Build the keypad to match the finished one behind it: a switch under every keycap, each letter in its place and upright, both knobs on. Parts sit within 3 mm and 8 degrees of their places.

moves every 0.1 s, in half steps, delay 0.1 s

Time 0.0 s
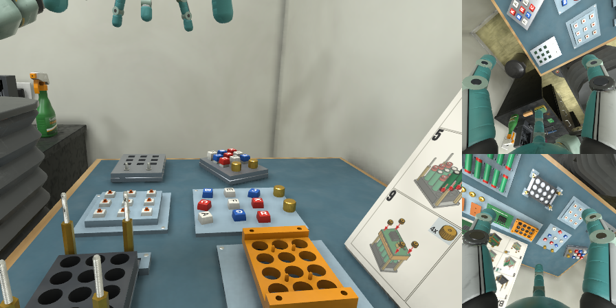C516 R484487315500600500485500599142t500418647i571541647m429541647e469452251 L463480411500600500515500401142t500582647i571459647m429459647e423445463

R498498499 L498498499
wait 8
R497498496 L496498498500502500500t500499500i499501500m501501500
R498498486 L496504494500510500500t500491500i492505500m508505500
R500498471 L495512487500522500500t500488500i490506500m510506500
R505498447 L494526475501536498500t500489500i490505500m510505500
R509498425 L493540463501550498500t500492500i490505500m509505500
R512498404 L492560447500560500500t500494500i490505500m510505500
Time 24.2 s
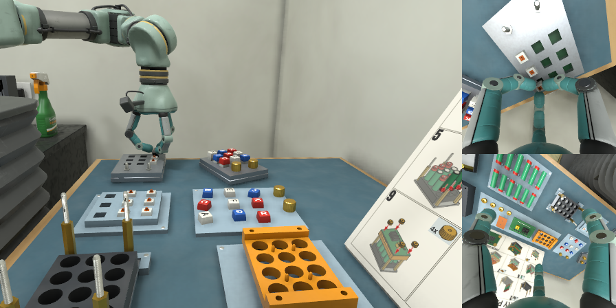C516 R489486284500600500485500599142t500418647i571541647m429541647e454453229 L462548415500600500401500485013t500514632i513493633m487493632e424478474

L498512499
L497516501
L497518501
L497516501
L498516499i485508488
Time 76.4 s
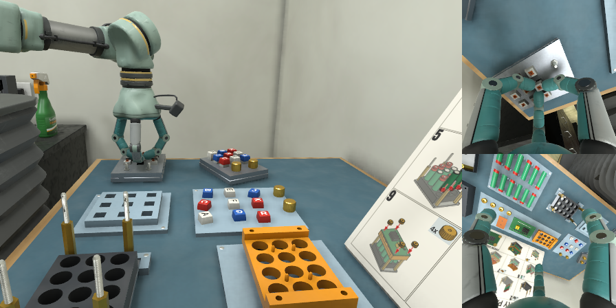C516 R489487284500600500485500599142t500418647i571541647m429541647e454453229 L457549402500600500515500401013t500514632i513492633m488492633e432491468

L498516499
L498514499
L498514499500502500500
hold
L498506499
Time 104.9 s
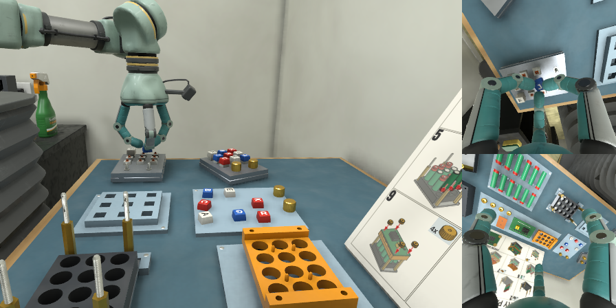C516 R488486284500600500485500599142t500418647i571541647m429541647e454452229 L459542403501600500538499407015t500515633i514492633m486492633e434486467

L446506525501538503500
L466508515502528501500
L482508509502518501500
L491506505500510500500
hold
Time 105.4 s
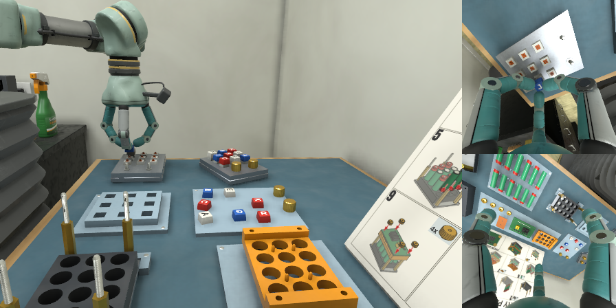C516 R489487284500600500485500599142t500418647i571541647m429541647e454452229 L450544407500600500517500401015t500515633i514492633m486492633e426486473

hold
hold
L496504500500502500500t500496498i492503495m507503495
L496508500500506500500t500495497i491504494m509504494
L496512500
L496512498
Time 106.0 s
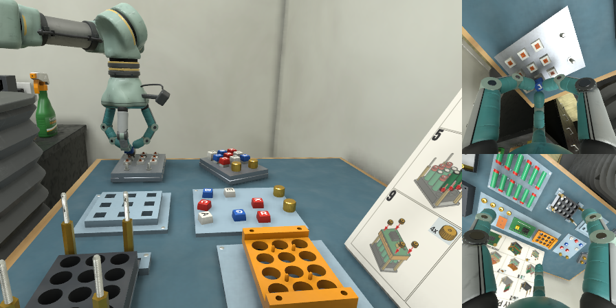C516 R489487284500600500485500599142t500418647i571541647m429541647e454452229 L450545407500600500514500401015t500515633i514492633m486492633e425486473

L498512499
L498512499
L497510501
hold
hold
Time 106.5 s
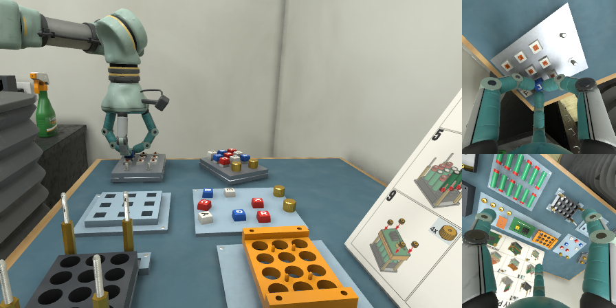C516 R489487284500600500485500599142t500418647i571541647m429541647e454452229 L450547407500600500513500401015t500514632i514492633m487492633e425487473

hold
L497500501
L496496500
hold
hold
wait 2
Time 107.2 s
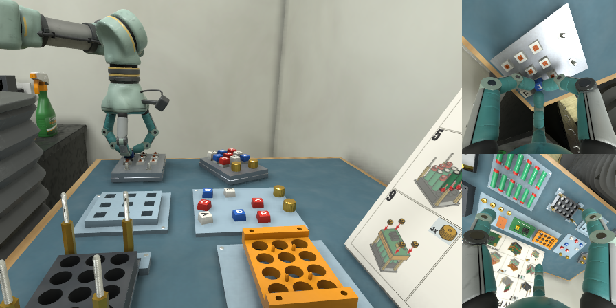C516 R489487284500600500485500599142t500418647i571541647m429541647e454452229 L450547407500600500513500401015t500515632i514492633m487492633e425487473

L496494503t500498499i495502497m505502497
L496492503t500500499i499500500m500501500
L497486501t500502500i501499500m499499500
L499480497t500503500i503498500m497498500
L510478487500506500500t500504500i504498500m495497500
L526480473500510500500t500504500
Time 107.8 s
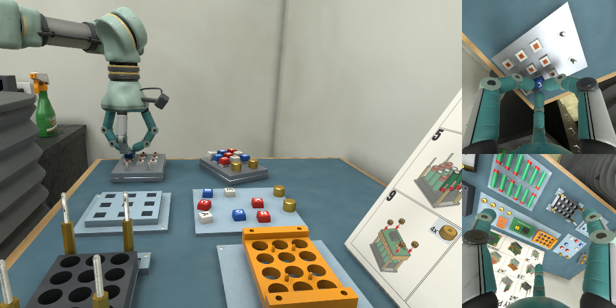C516 R488486284500600500485500599142t500418647i571541647m429541647e454452229 L449546407500600500513500401017t500516632i515491633m486492633e425487473

L546484453500516500500i501499500
L562488434500520500500
L578492415500524500500
L592496400500526500500
L602498387501528498500
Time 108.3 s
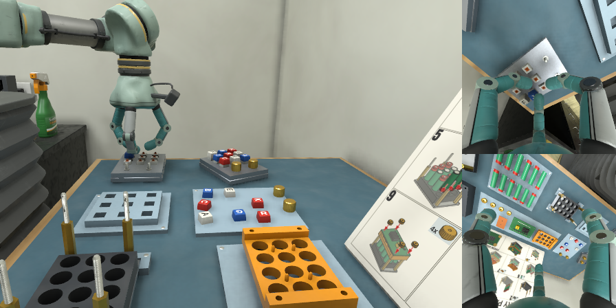C516 R489487284500600500485500599142t500418647i571541647m429541647e454452229 L459543398500600500502500400025t500520632i518490633m482490633e436485465

L609498381499530497500
L611496382499530497500
L607498387498530499500
L597504398499528497500
L585512410499526497500
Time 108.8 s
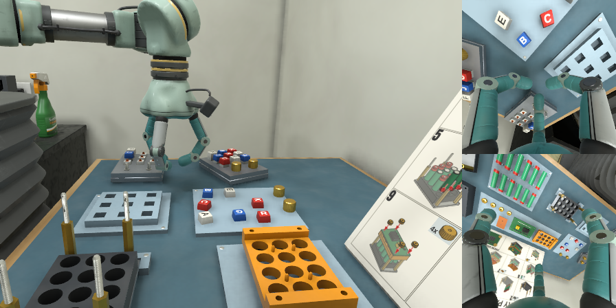C516 R489487284500600500485500599142t500418647i571541647m429541647e454452229 L482543374499600500481500402025t500520632i518490633m482490633e458482437

L566524430499522497500
L548532450499518497500
L527536471
L513532486
L502524496500502500500
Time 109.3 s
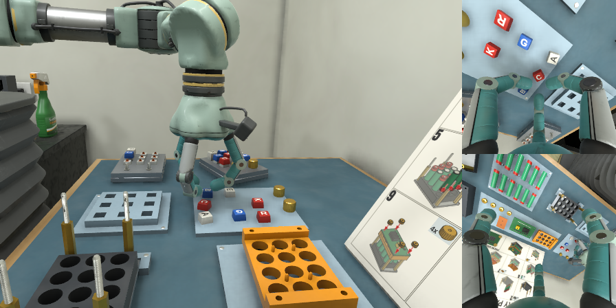C516 R489487284500600500485500599142t500418647i571541647m429541647e454452229 L493548362500600500468500405025t500520632i518490633m482490633e463483425

L500514500
L497508501
hold
hold
hold
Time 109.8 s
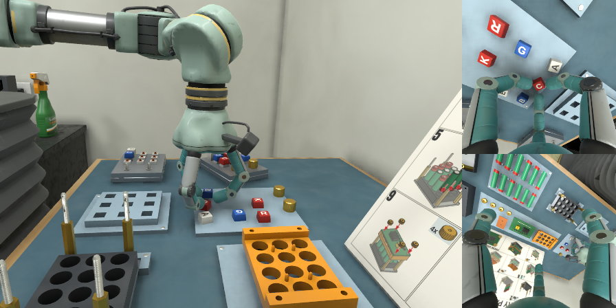C516 R489487284500600500485500599142t500418647i571541647m429541647e454452229 L494552361500600500467500405025t500520632i518490633m482490633e463486424

hold
L498502504t500495500i496503500m504503500e498512504
L497506505
Lt500495500i495503500m505503500
Lt500496501i495502500m505502500
Lt500501500i499500499m501500499
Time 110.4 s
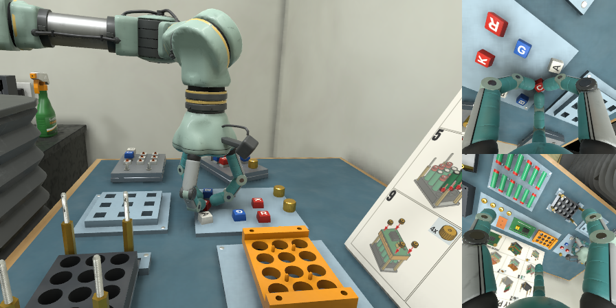C516 R489487284500600500485500599142t500418647i571541647m429541647e454453229 L494553361500600500468500405016t500515632i514492633m486492633e463487424

Lt500499498i496502497m504502497
Lt500498497i494503495m506503495
L497498501
L497490501
L496480500
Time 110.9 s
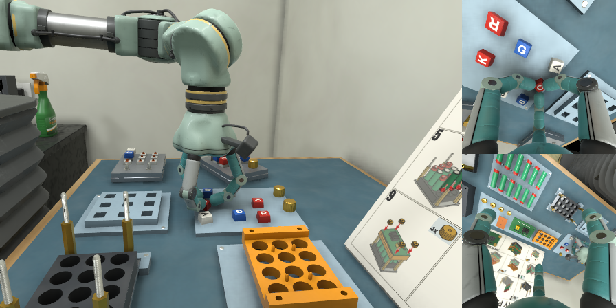C516 R489487284500600500485500599142t500418647i571541647m429541647e454453229 L494553361500600500468500405016t500516632i514493633m486493633e463487424

L493462506498498499500
L485448513498494499500
L467444533500488500500
L443448550500482500500
L418462576500478500500
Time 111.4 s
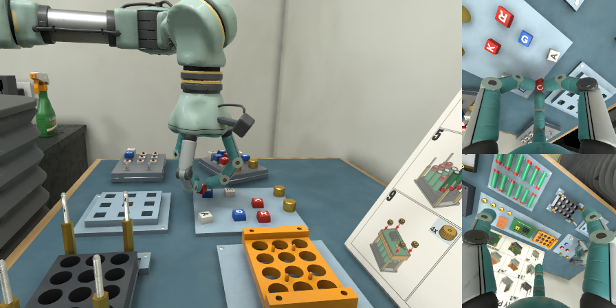C516 R489487284500600500485500599142t500418647i571541647m429541647e454453229 L490544365500600500472500404016t500516632i514493633m486493633e461482429

L396474594500474500500
L379488611500472500500e433514623
L372496616500470500500
L376500612502468501500
L385502603501468503500
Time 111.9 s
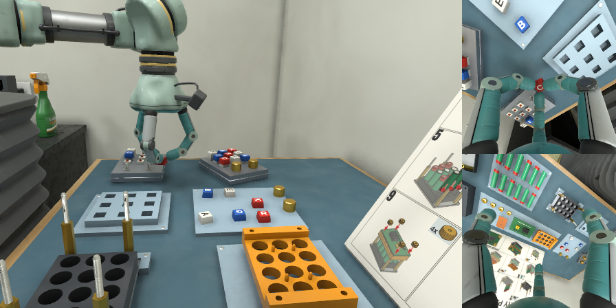C516 R489486284500600500485500599142t500418647i571541647m429541647e454452229 L471541383501600499489499401016t500516632i514493633m486493633e451482448

L401502588501470503500
L418502574499472502500
L438506557500474500500
L454506540500478500500
L471508524502484501500
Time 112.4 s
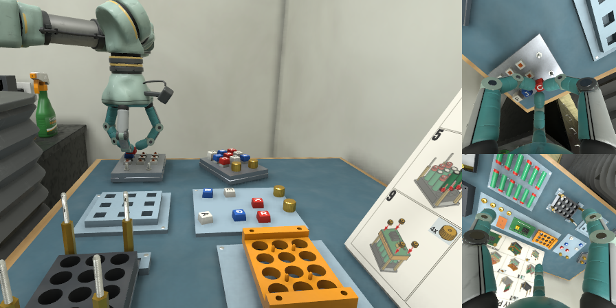C516 R488486284500600500485500599142t500418647i571541647m429541647e454452229 L453543400501600499510499401016t500516632i514493633m486493633e433486467

L485506513501490503500
L493506506501494503500
hold
hold
hold
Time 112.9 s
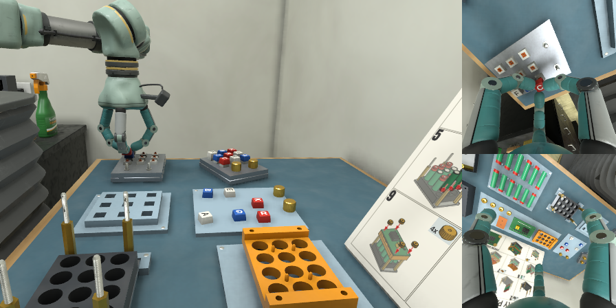C516 R489487284500600500485500599142t500418647i571541647m429541647e454452229 L451544401500600500515500401016t500516632i514493633m486493633e431486469

L498498499
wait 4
L498498499
hold
hold
L501504498501502498500t500496498i492504494m508504495
L501508498501506498500
L499512497i491504494
L498514499
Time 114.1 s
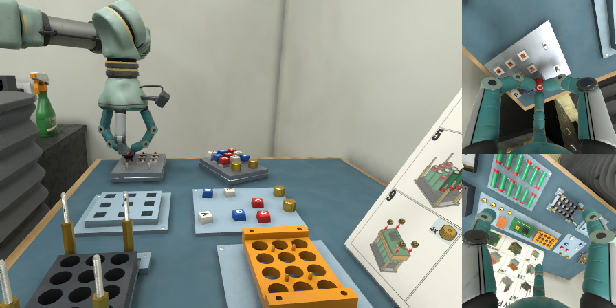C516 R489486284500600500485500599142t500418647i571541647m429541647e454452229 L451545401500600500514500401015t500516632i514493633m486493633e432487468

L497514501
L497514501
hold
L498506499
hold
